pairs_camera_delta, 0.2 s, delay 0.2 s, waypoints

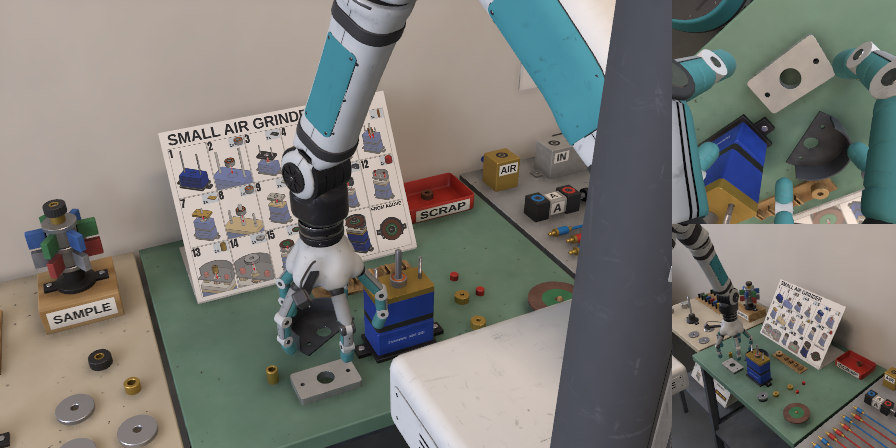R -10 142 1041, 6 85 53, -35 -48 81, 119, tips 0 -68 147, 65 -21 147, 40 55 147, -40 54 147, -65 -21 147. Base. Camera 775, -5 -85 -53

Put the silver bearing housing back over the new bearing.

position x=-9 y=+57 z=+26 rotation rx=-0.1 ry=-0.7 rz=+0.0 grip=-3 thumb thumb_x=+0 thumb_y=+1 thumb_z=+0 index index_x=-2 index_y=+0 index_z=+0 middle middle_x=-1 middle_y=-2 middle_z=+0 ring ring_x=+0 ring_y=-1 ring_z=+0 little little_x=+3 little_y=+1 little_z=+0 | base forward=+0 left=+0 turn_left=+0.0
